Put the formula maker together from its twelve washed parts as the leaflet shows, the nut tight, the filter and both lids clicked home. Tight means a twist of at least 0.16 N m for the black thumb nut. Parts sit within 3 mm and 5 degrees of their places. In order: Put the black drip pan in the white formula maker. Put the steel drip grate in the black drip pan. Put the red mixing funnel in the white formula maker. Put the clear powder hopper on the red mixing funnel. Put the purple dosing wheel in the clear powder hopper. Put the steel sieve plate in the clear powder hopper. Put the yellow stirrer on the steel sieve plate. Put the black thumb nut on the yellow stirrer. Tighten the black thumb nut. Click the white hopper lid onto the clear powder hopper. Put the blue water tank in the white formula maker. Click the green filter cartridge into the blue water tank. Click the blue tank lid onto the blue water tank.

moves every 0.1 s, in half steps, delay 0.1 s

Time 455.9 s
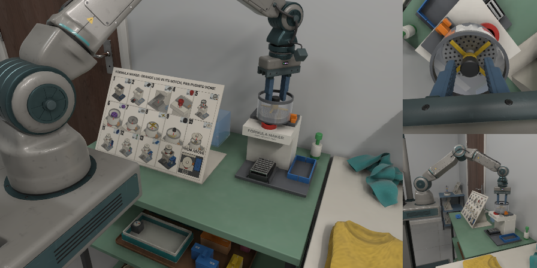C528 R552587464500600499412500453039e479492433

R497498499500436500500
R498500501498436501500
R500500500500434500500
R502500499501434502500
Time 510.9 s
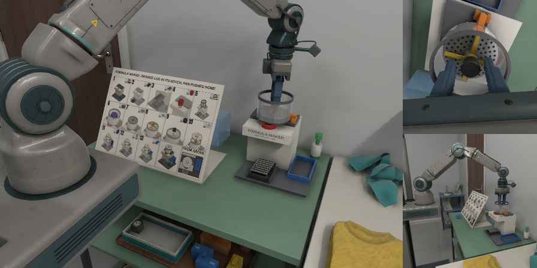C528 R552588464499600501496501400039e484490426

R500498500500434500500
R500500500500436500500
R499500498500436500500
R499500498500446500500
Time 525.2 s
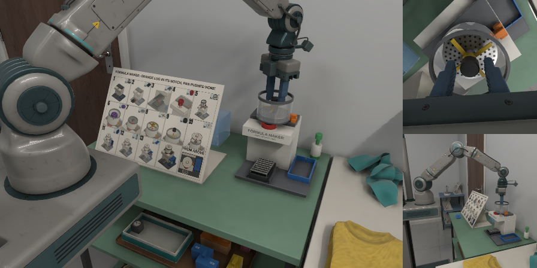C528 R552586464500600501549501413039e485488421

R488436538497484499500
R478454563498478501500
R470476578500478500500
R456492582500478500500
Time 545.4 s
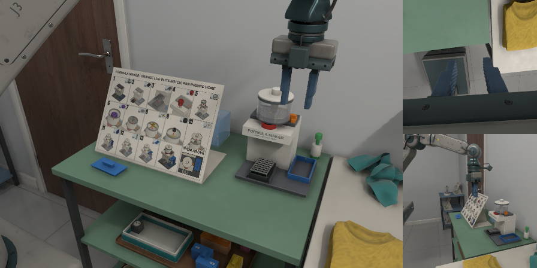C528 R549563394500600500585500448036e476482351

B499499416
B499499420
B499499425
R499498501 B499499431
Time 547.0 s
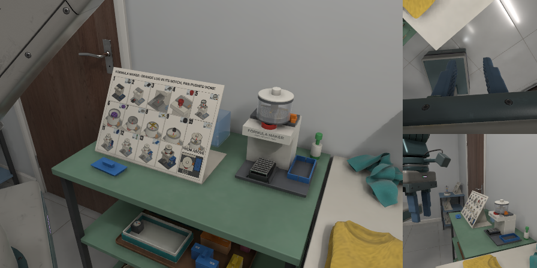C528 R578562313500600500548500413036e493482312

R500500507 B542502575
R500500507 B549504584
B553505590
R499500502 B556506592
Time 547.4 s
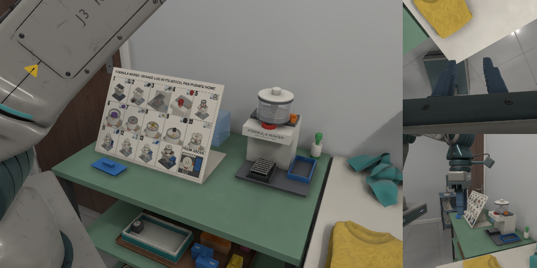C528 R588562348500600500561500421036e504482333

B557506590
B556506588
B553506581
B547505572
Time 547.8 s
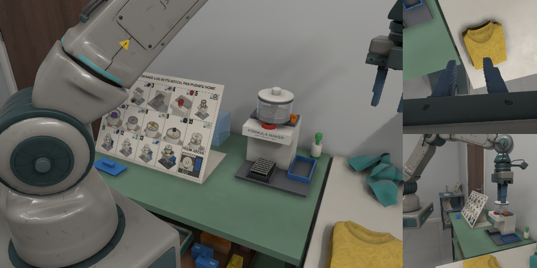C528 R591563402500600500578500438036e513482367

B541505560
B532504546
R500498496 B523503531
R502498495 B513503513
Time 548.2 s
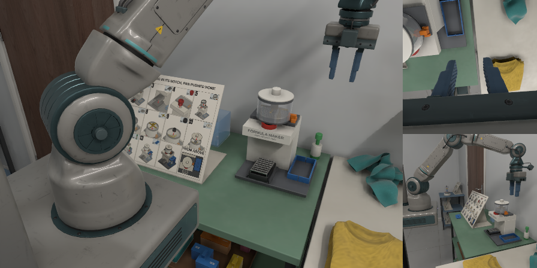C528 R584563446500600500589500454036e514482397

R504498491
hold
R499500498
hold
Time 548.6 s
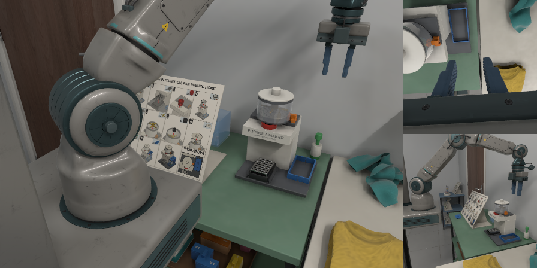C528 R585562447500600500589500455036e515482398

hold
hold
hold
R486500516500500500503 B500500500
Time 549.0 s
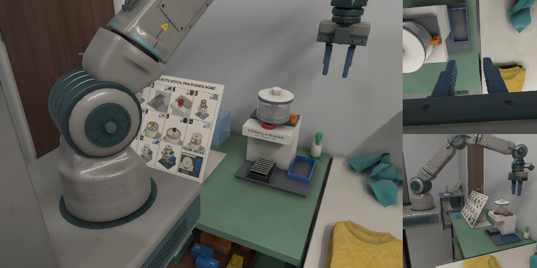C528 R584562448500600500589500455036e515482398

R470500533500502500496
R450500552
R437500563
R430502571500502500500
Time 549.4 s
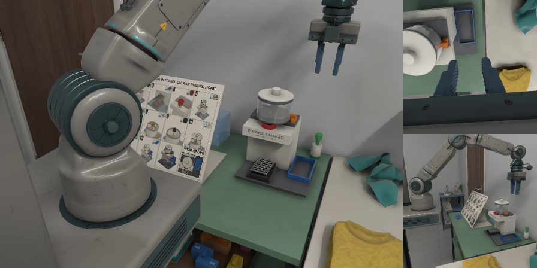C528 R579563453500600500589500454032e512481401

R428504571500502500496
R430508571
R431510572
R429512573
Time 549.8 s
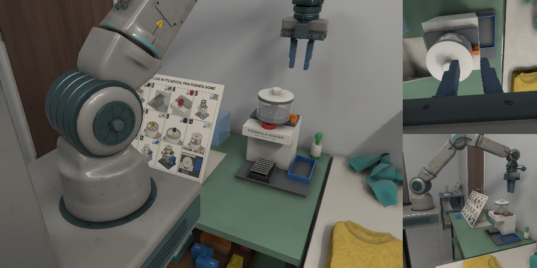C528 R564563468500600500589500453028e506481407

R428516571500500500496
R427520565
R427524561
R428532563
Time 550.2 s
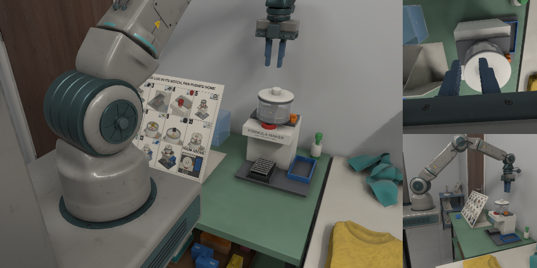C528 R550567482500600500588500453024e501483414

R430540566
R433548563
R439552557500500500503
R443562546
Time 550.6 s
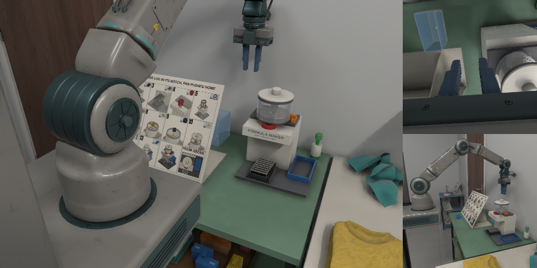C528 R534576497500600500588500453026e495489425

R447572538502500499495
R454584529
R461590524
R468594516
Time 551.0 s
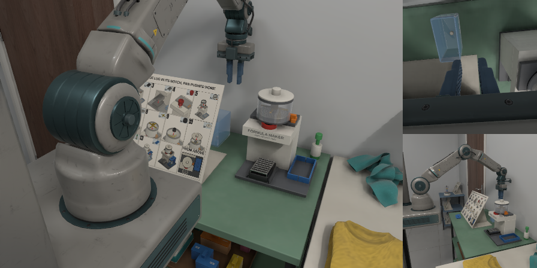C528 R525589504500600500588500453022e492494430

R476592510
R485582505
R493570504
R497554504
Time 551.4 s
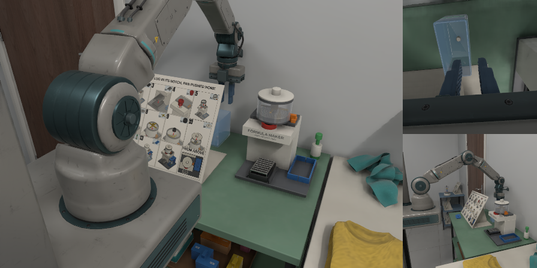C528 R519609507500600500588500453022e492505438

R498538501
R500518500
hold
R500500500
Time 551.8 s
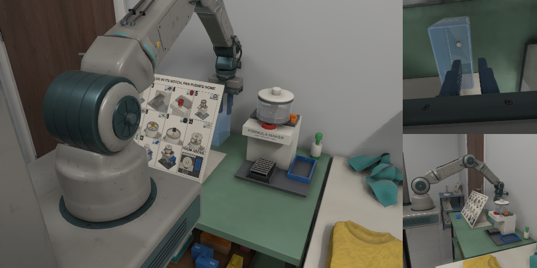C528 R519616507500600500588500453022e492508439

hold
R500500500500500500503
R500506500
R502514499500500500494
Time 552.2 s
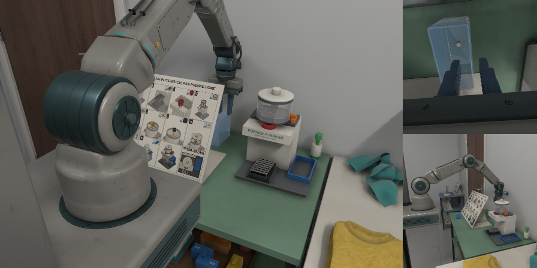C528 R519617507500600500588500453025e492508439

R502522499
R504528498
R503532496
R501532497501502502497
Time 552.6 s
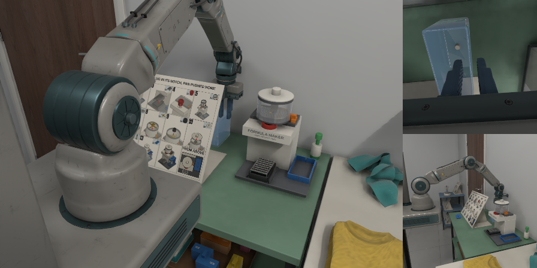C528 R519621507500600500588500453019e493511440

R500526500501502502507
R500522500
R500516500
R500512500
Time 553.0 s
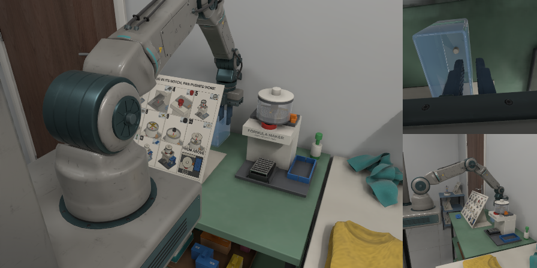C528 R519627507500600500588501453016e494515441

hold
hold
hold
R500500500500500500493
hold
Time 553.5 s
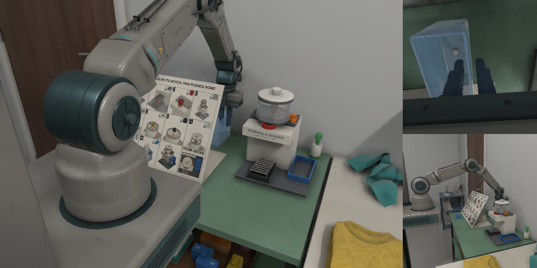C528 R520627507500600500588501453016e494515441

R500500500500500500496
hold
R500500500500500500497
hold
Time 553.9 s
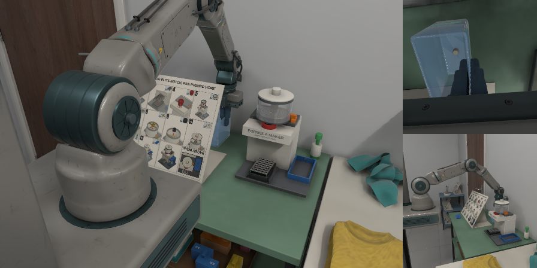C528 R520628507500600500588501453003e494515441

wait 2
R500480500
R501456502
R501426502
R503410501
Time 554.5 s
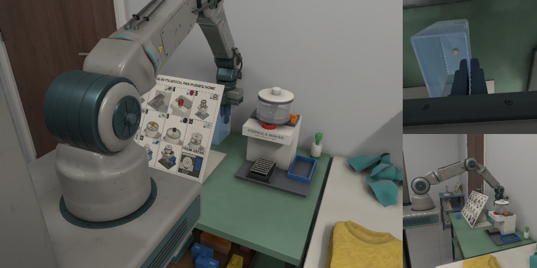C528 R520624507500600500588500453002e494513441

R504402500
R505402497498498501500
R507402496
R509400496500498500500
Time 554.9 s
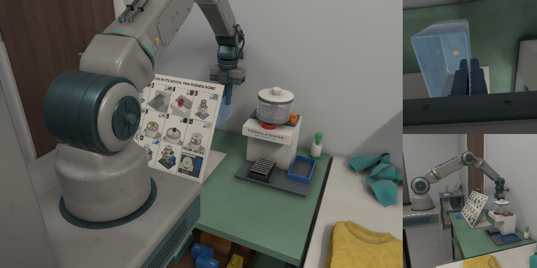C528 R520602507499600500588500453002e492500434

R511400495500498500500
R513400491
R521404487
R527406482
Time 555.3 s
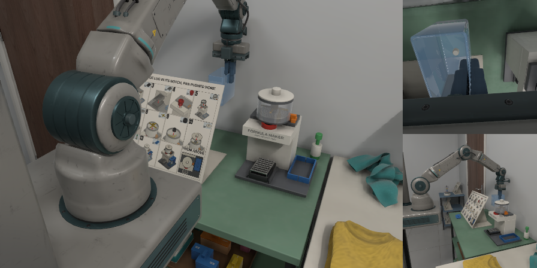C528 R522584506500600500589500454002e491493430

R538410477
R547414470
R557426462
R564436454
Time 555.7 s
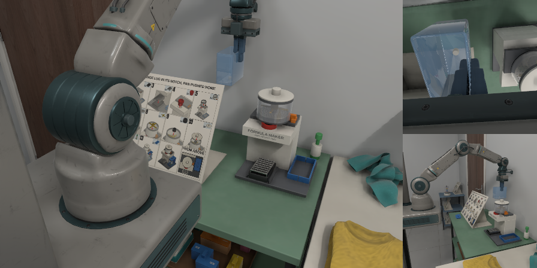C528 R530566501500600500589500454002e492487424

R570450447
R572458442
R573468439
R573474437
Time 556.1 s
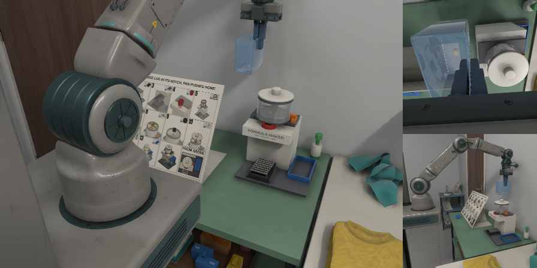C528 R545554489499600500589501454002e498482415

R573486437
R573496437
R573504435
R572506433
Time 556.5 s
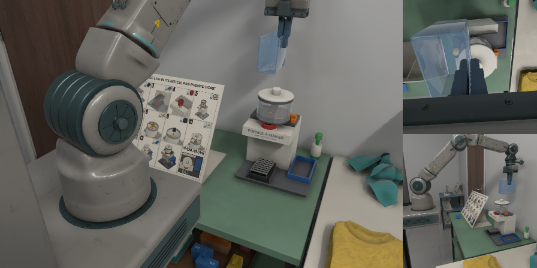C528 R558552478499600500589501454002e503481411

R573508430
R573512430
R569522432
R563532433
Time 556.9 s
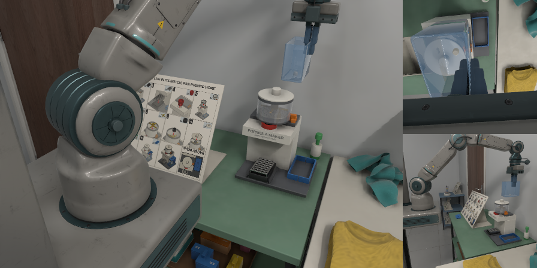C528 R575554462500600500589500454002e511482404

R551552441
R540570451
R524586468
R513594482
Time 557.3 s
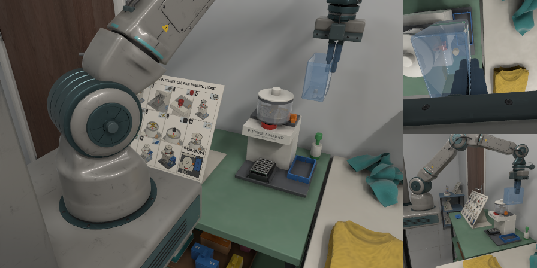C528 R584563451499600500589501454002e515484401

R501598493
R496596497
R491596500
R491598500
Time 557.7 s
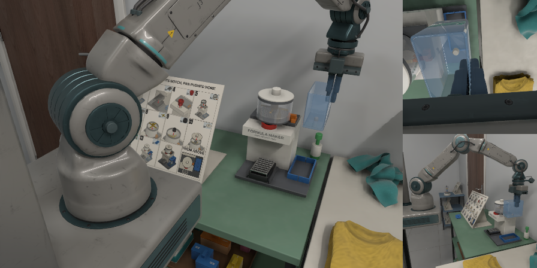C528 R585586449499600500589500454002e521491403

R488600504
R490598507
R490588507
R494574505
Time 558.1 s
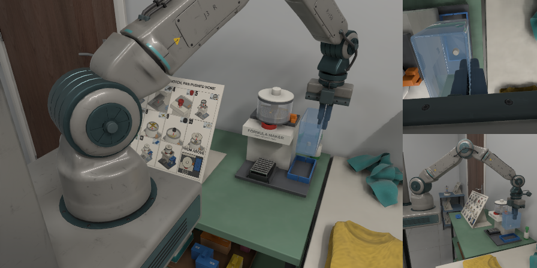C528 R583604450499600500589500454002e524497407

R496554502
R497536499
R497516499
R497506499
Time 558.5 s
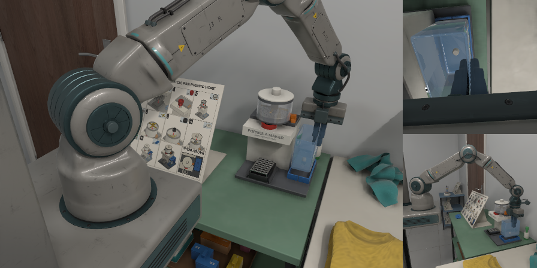C528 R583616450500600500589500454002e526504409

hold
hold
hold
R502500499
R502502499
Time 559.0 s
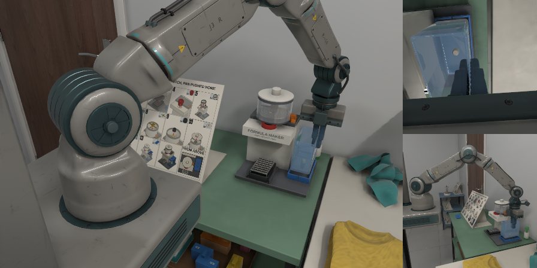C528 R582617450500600500589500454002e527504409

R499504498
R499504498
hold
R500504500
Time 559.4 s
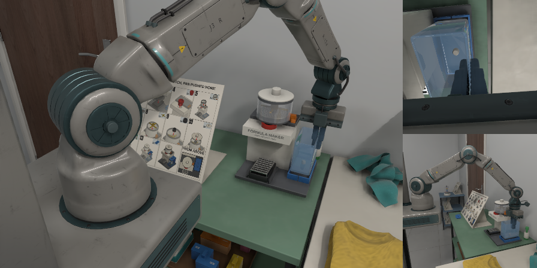C528 R582618450500600500589500454002e527505409

R500504500
R498506501
R500504500
R500504500
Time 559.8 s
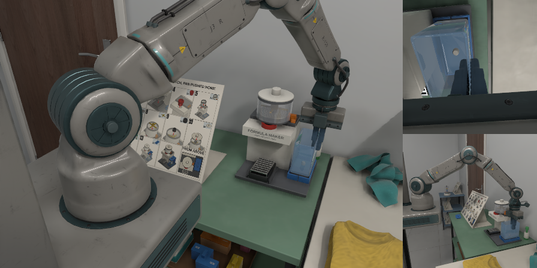C528 R582619450500600500589500454002e527505410

R500504500
R499504498
R499504498
R499506498
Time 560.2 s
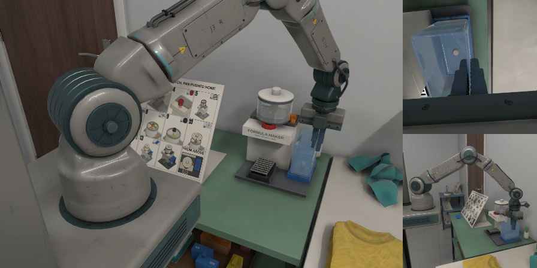C528 R582620450500600500589500454002e527506410

R500500500
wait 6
R499500498500498500500
hold
hold
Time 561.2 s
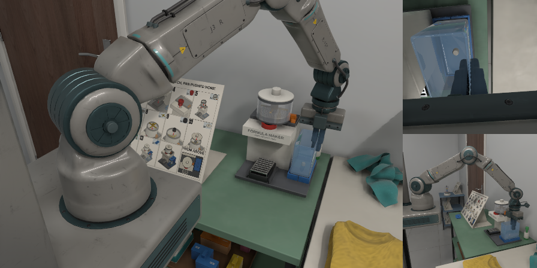C528 R582620450500600500589500455002e527506409

hold
R500502500
hold
R500504500
hold
R500500500
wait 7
R498500501
R496500502
hold
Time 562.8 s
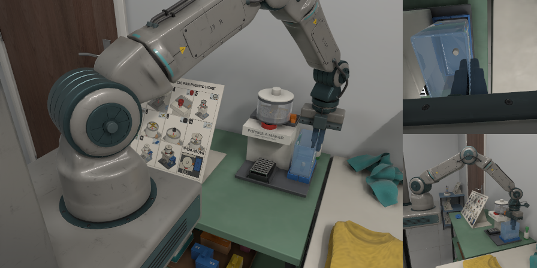C528 R582620450500600500589500455002e527505409

R498502501
hold
R500504500
hold
R500506500
R500500500
hold
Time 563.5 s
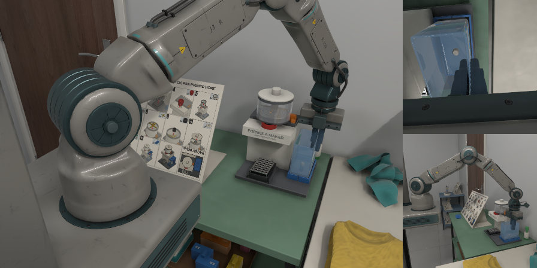C528 R582620450500600500589500455002e527506410

hold
hold
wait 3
R501500502
hold
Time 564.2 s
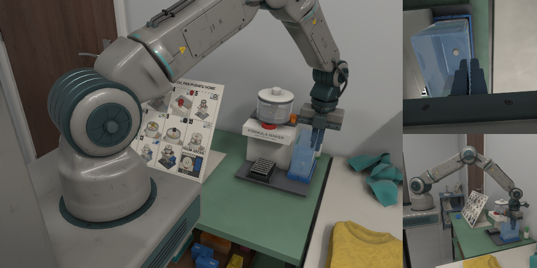C528 R582620450500600500589500455002e527505410

R504500503
hold
hold
R500500500
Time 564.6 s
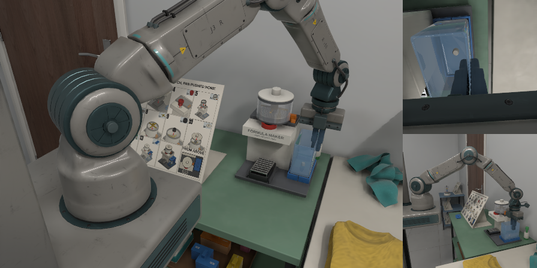C528 R582620450500600500589500455002e527506410

R497502499
hold
hold
R500500500
R500504500
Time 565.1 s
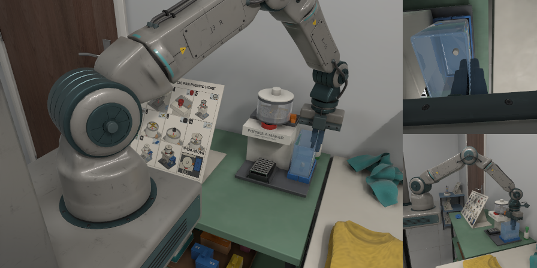C528 R582620450500600500589500455002e527506410

R500506500
R502506499
R502504499
R500504500
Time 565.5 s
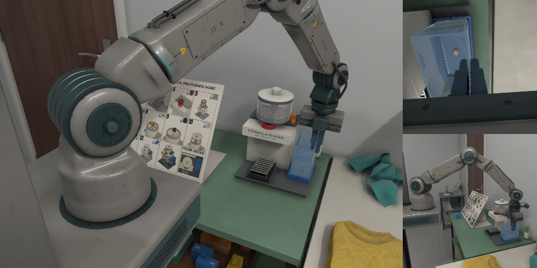C528 R582621450500600500589500455002e528507410

R500504500
R500506500
R500504500
R500504500
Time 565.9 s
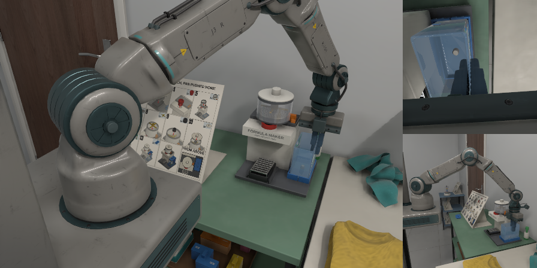C528 R582623450500600500589500455002e528507410

R498504501
R500504500
R500504500
R500504500
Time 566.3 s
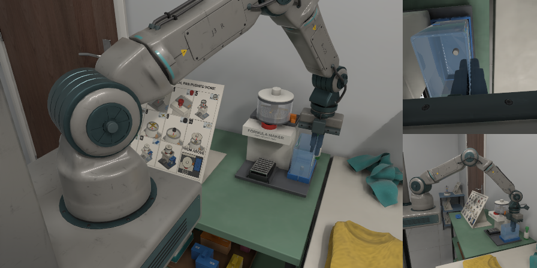C528 R582624450500600500589500455002e528508410

R500504500
hold
hold
R500502500500500500515
R500502500500500500513
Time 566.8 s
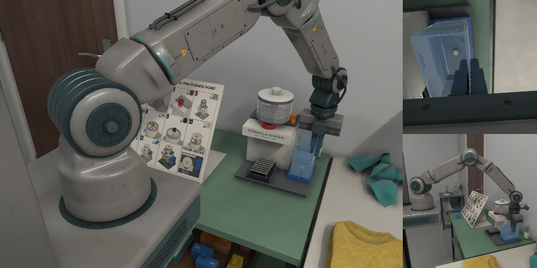C528 R582624450500600500589500455005e528509410

hold
hold
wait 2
R500496500
R500476500
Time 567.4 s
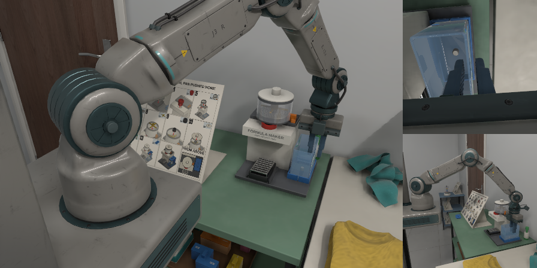C528 R582624450500600500589500455015e528509410

R500454500
R503442501
R504446503500498500507
R511458513502494499500
